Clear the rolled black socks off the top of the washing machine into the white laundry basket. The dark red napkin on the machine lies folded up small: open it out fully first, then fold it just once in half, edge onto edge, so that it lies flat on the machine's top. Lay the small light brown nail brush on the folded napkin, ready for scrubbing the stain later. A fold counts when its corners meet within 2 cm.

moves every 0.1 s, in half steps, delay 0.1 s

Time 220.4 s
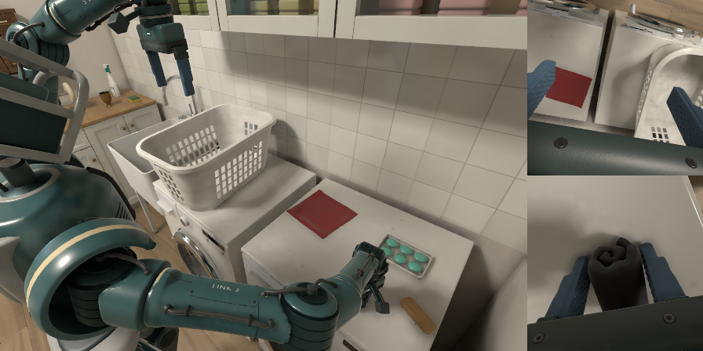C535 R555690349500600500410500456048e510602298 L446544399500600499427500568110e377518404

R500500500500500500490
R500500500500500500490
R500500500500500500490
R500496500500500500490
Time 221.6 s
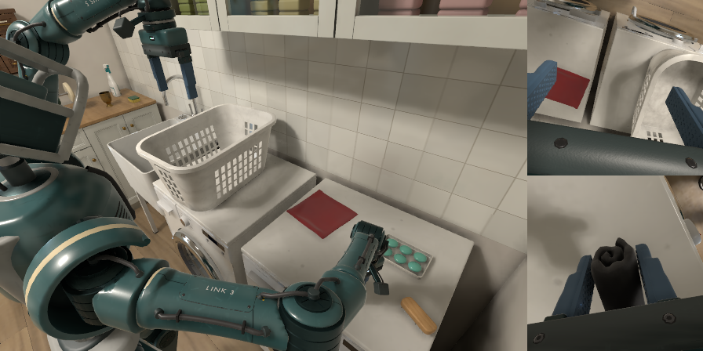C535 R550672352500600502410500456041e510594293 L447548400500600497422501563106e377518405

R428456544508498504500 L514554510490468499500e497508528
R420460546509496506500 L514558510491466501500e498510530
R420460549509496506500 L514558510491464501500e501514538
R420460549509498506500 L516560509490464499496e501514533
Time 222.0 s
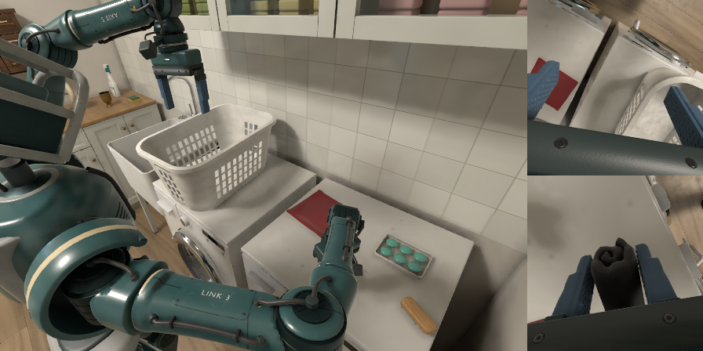C535 R535663361497600507411500454041e509591289 L450559402500600491410504544104e377520411

R421460548509498506500 L515560512488466501500e500512529
R419462545509498506500 L515560512488466501500e502512528
R420462546509496506500 L517558510490466499500
R419460548508496504500 L515560512491464501496
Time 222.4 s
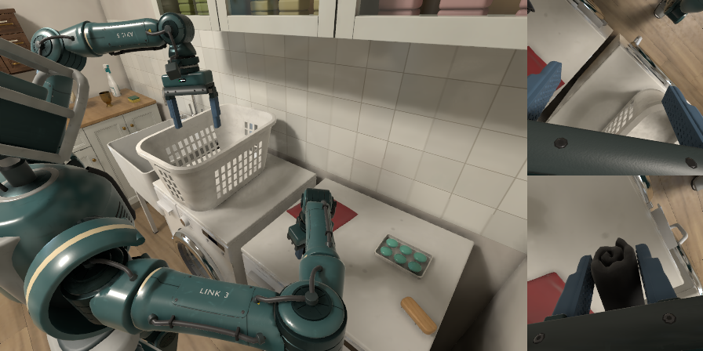C535 R518655370493599514412500453041e509588290 L453572404503599484402506519100e377523418

R419460548506498506500 L514558510491464501500e505518528
R420460546509498506500e505484528 L514558510490466499500e503522534
R421462548509496506500 L517558510490466499500
R420460546509496506500 L517558510488466501496
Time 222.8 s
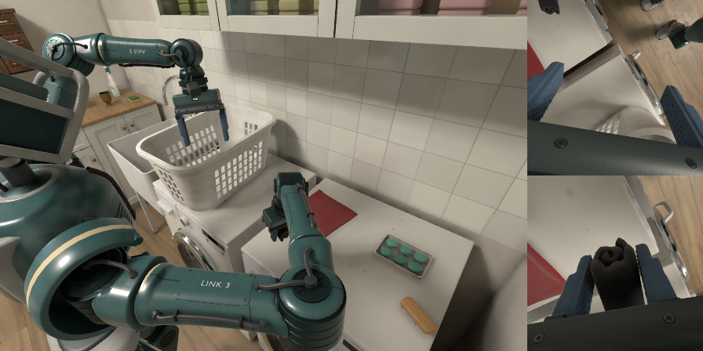C535 R501647380490598519413500451041e510586294 L456584406507597478400506493096e378527424

R420460546509498506500 L517558510488466501500
R420460546509498506500 L515560512491466501500
R420462546508498504500e500478550 L515558512491464501500
R425462543508498504500e500478550 L515554512491466501500e509518520
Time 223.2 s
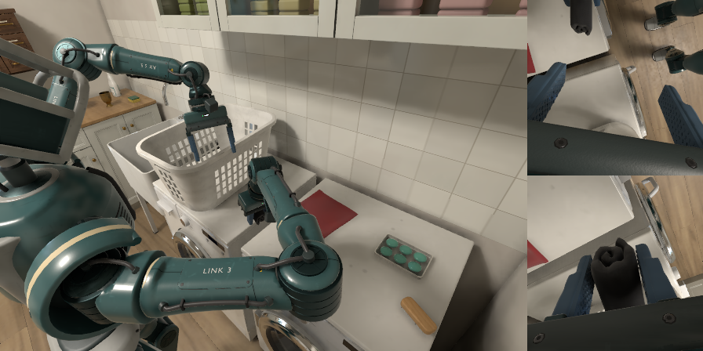C535 R485638390486596525414500449041e511584303 L460597409512596474405503468092e379530428

R435466539508498504500 L514548510492472498500e507520524
R449474532505498504500 L513538508493478500500
R464482522504498502500 L508528504496484501500
R479490512 L506514501497490499500
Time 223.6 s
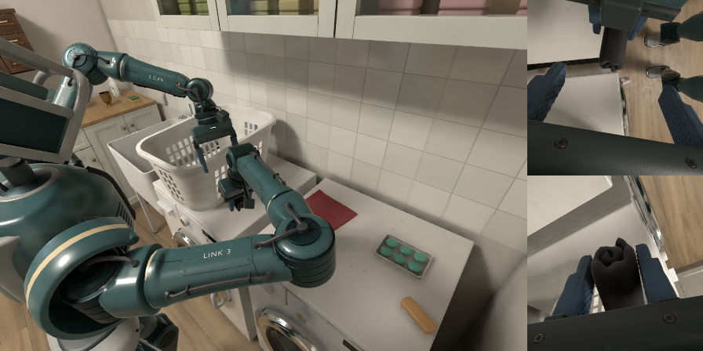C535 R472632398483594528414500448041e511580312 L462606411517594471413500450092e381534431

R491496504
hold
hold
hold
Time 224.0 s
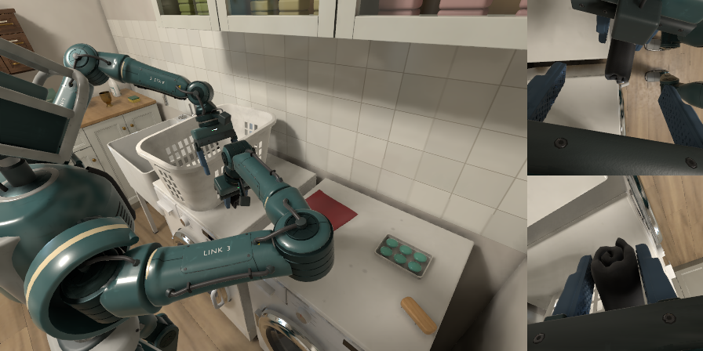C535 R470631399483594529415501448041e511579314 L463607411518594471415500447092e381534432

L500500500
L500502500500500500495
L502508499
L502514496500500500496
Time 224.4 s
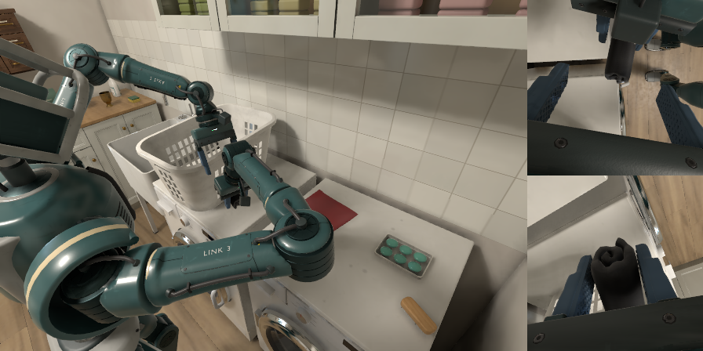C535 R470631399483594529415501448041e511580314 L463608411518594471415500448087e381534432

L503526491
L503538486500500500497
L505550482
L508556480
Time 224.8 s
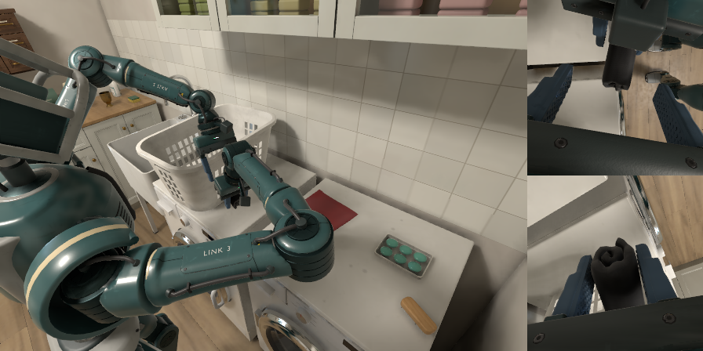C535 R470631399483594529415501448041e511580314 L464614408518594471415500447080e383536432

L507554481
L506544484
L505532489
L503520493e512504492
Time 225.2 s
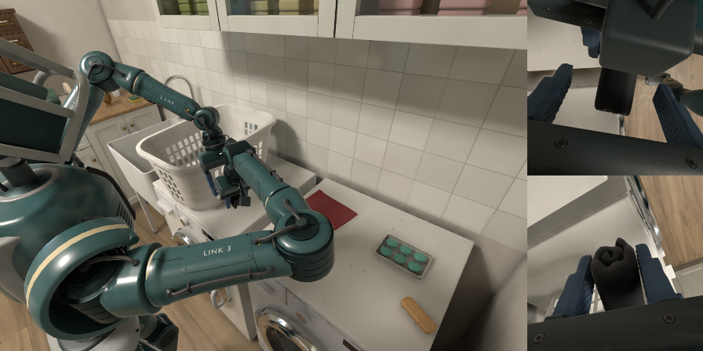C535 R470631399483594529415501448041e511580314 L465624405518594471415500447080e388539432

L501510497
hold
hold
L500500500
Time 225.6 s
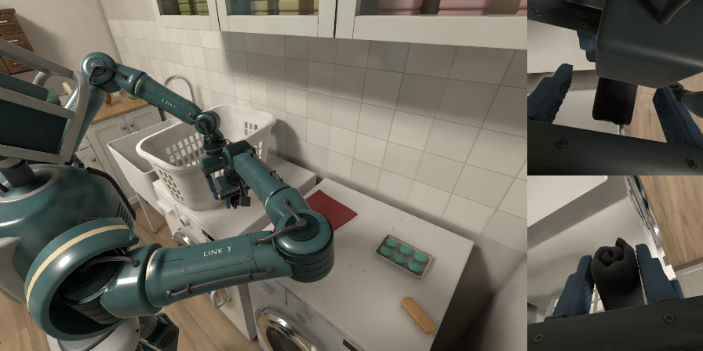C535 R470631399483594529415501448041e511580314 L465626404518594471415500447080e390540431

L500500500500500500460
L500500500500500500460
L500500500500502500460
L500500500500500500460
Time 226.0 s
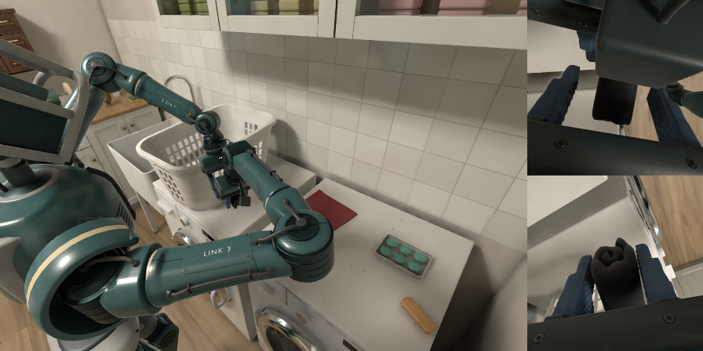C535 R470631399483594529415501448041e511580314 L465626404518594471415500447063e390540431

L500500500500500500460
L500500500500500500460
L499500498500500500460
R503500501500500500490 L499500498500500500490
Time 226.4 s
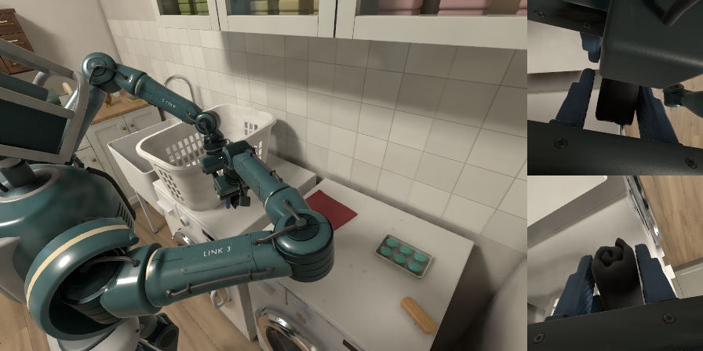C535 R470631399483594529415501448039e511580314 L466626404518594471415500448039e390540431

R501500502501500502490 L499500498500500500490
R501500502501500502490 L499500498500500500490
R501500502500502500490 L499500498500502500490
hold
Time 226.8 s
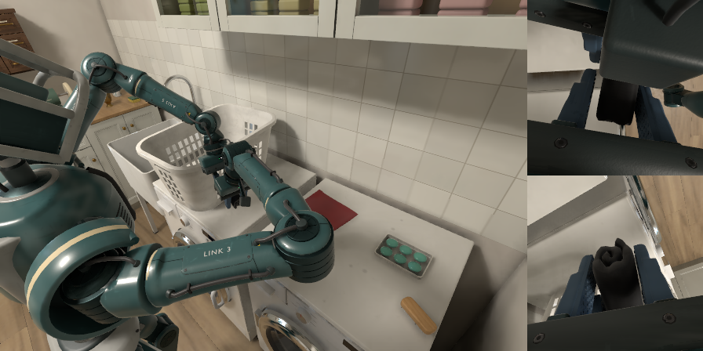C535 R470631399483594529415501447037e511580314 L466626404518594471415500447038e390540431

hold
hold
hold
R501500502500500500540
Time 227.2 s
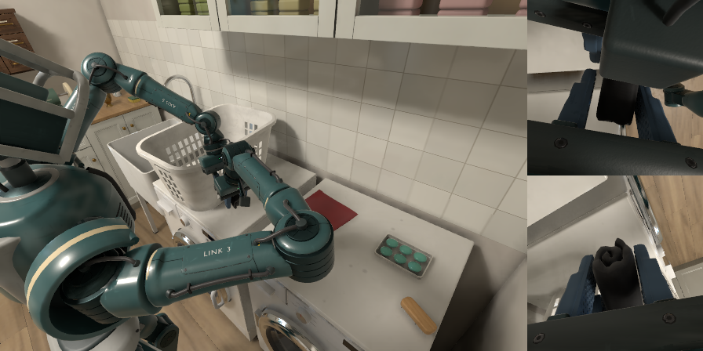C535 R470631399483594529415501448037e511580314 L466626404518594471415500448037e390540431

R501500502500500500540
R500500500500500500540
R499500498498500501534
hold
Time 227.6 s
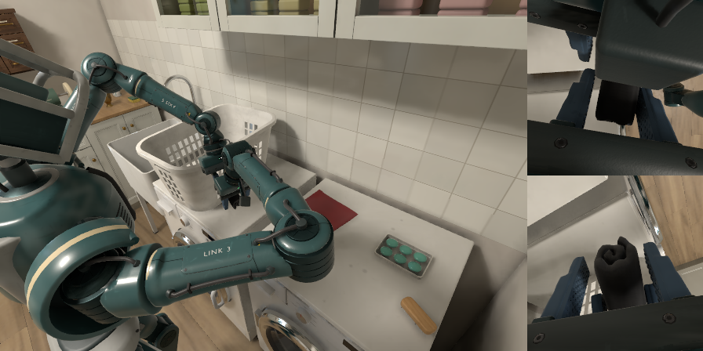C535 R470631399483594529415501448059e511580314 L465626404518594471415500448040e390540431

hold
R500500500
hold
hold
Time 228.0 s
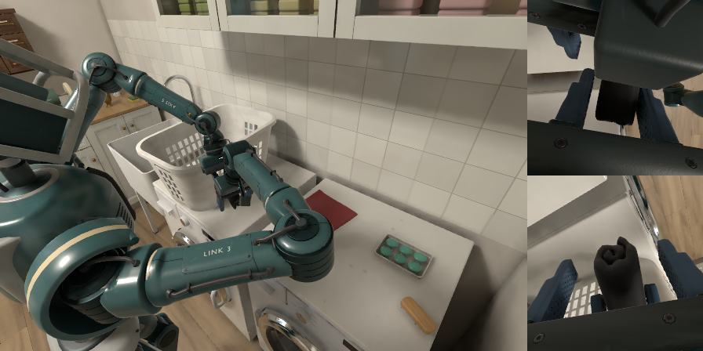C535 R470631399483594529415500448080e511580314 L465626404518594471415500448040e390540431

hold
R508500490 L494490506
R517500482500500500503 L490480514
R530502473503502501500 L483464526
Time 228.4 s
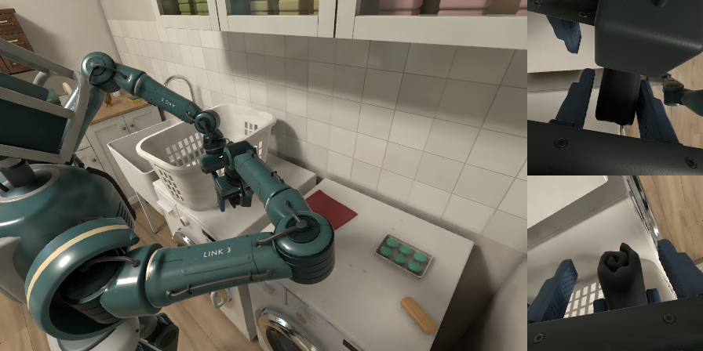C535 R471631398483594529415500448080e511580314 L465625405518594471415500448040e389539432

R542508469503506501500 L478452539
R555516478503512501500 L475438556e447498533
R563526496504518499503 L472434569501500502500e445506540
R569538524507524500500 L470442581502498503500e449508535
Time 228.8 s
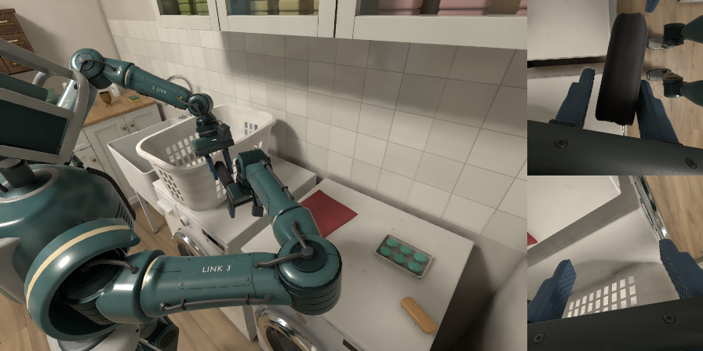C535 R481633393484593532412501453086e511582304 L460614414518594471415500448040e381538436

R572546543508530502500e501514509 L466454586505500504500e453514534
R573548555510532501500 L464470589508500504500e459518532
R572548557509534499504 L458484596511500505500e463524535
R571550558510534501500 L456496599513500508500e469522528
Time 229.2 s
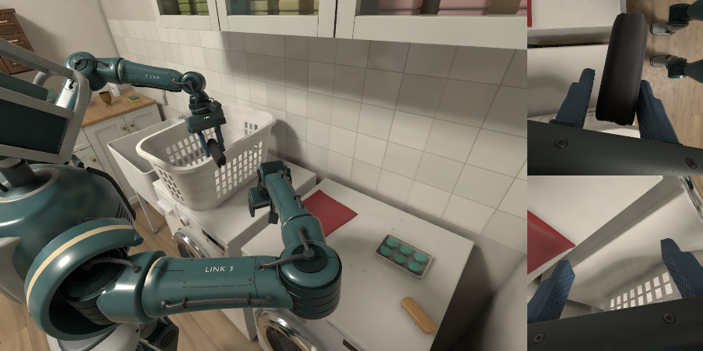C535 R496643401491591540404503473090e511586304 L453606432516595475415500448040e371540443

R572550560512534499500 L456500602513500508500e472522523
R573550559512536499500 L456500602513500508500e475520520
R572550557512536499504 L454500603513500508500e475526524
R572550557510534501500 L454500603516500509500e480524521
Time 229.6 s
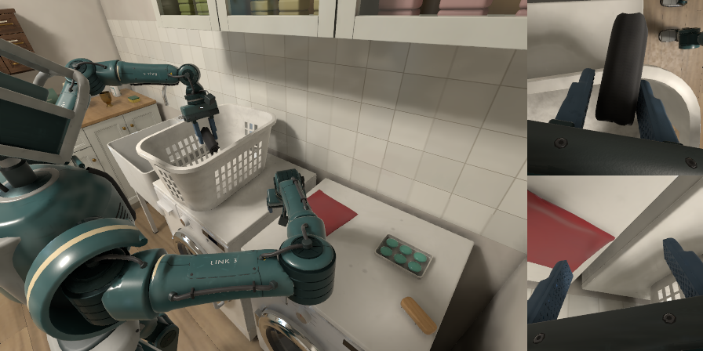C535 R511653413502588548400503497094e511591312 L443605453510598483415500448040e364545449

R572550557510534501500 L454502601516500509500
R573550559512536499500 L454500601516500509500e487524516
R572548557512534499500 L454502601513498508500
R563544551510530501500 L459512593512498507500
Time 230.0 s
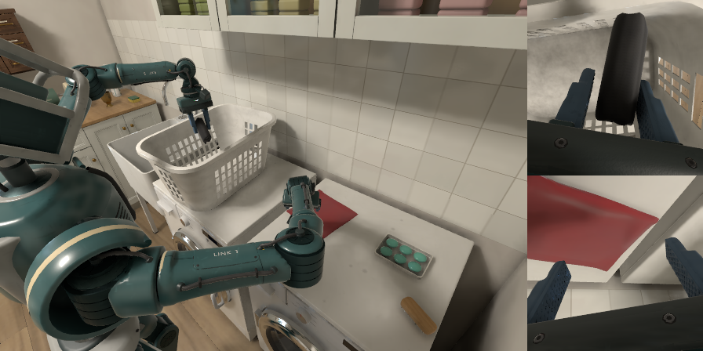C535 R526664425514584552402502522094e509597323 L433606474504600493415500448040e360550453

R553538544507526500503 L466526578511500505500
R540526534507520500500 L476548554508502504500
R525516522506514498500 L485568534505500504500e493540519
R512508511 L492576517
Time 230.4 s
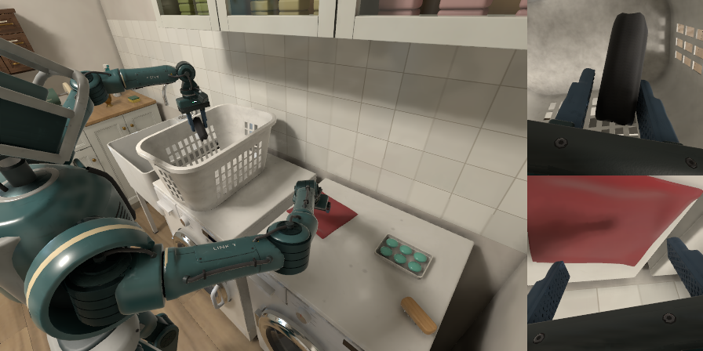C535 R536671433522581554407500538097e505604333 L426613489500600499415500448040e359555455

L497574507
L500558500
R500498500 L502538499
L502518499
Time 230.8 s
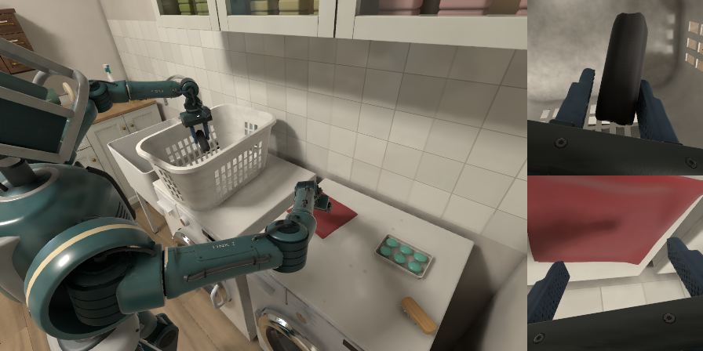C535 R537671434524581554408501539097e504605335 L426627490500600500415500448040e358563459

hold
hold
hold
L500508500
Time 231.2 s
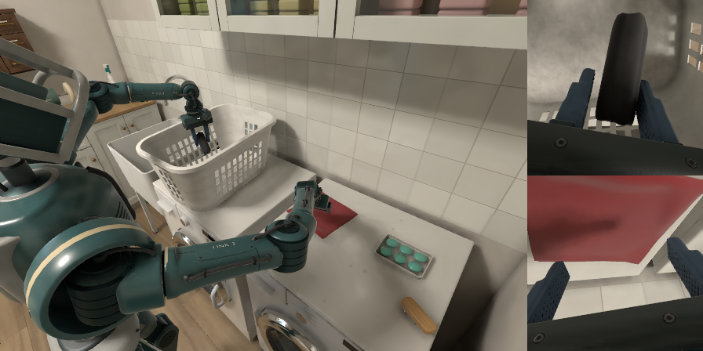C535 R537671434524581554408501539097e504605335 L426628490500600500415500448040e359564459

L500520500
L500540500
L500556500
L500572500
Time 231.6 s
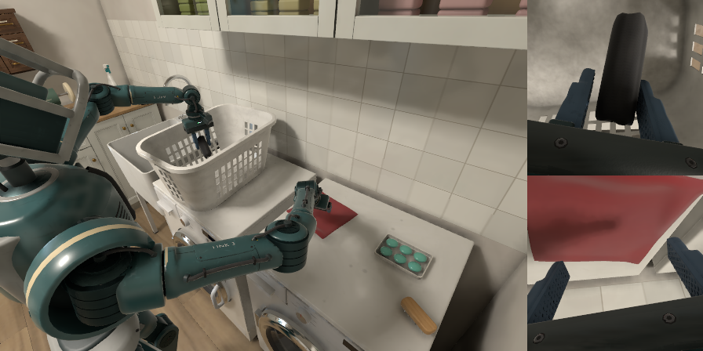C535 R537671434524581554408501539097e504605335 L426634490500600500415500448040e359565459

L500582500
L500586500
L500588500
L500586500
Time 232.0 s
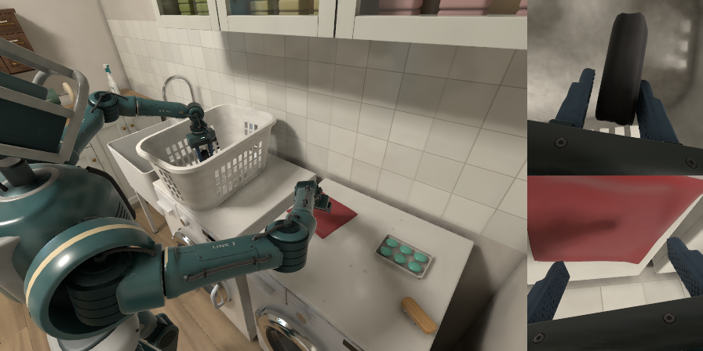C535 R537671434524581554408501539097e504605335 L426651490500600500415500448040e360573461

L502584499
L503576501
L500566500
L500546500
